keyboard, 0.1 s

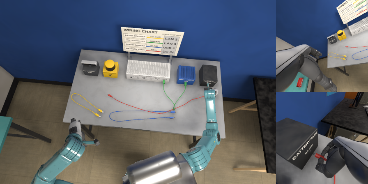R 551 1403 633, -23 81 54, 97 26 2, 1, tips 18 35 106, 18 57 108, 7 45 63. L -265 945 196, 0 100 0, 41 0 -91, 96, tips 15 12 123, 21 -106 124, 4 -106 125. Base. Camera 1434, 1 92 40, 100 -1 0

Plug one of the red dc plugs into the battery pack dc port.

R> w2 k1 e1 x1
